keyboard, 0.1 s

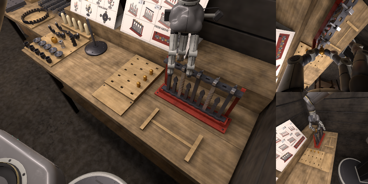R 126 406 487, -1 100 -4, -16 -4 -99, 13, tips 0 -21 175, 30 94 176, 0 16 178, -30 95 176. Base. Camera 668, -5 79 62, 100 6 0

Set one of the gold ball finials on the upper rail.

> f2 s1 q1 l1 x13
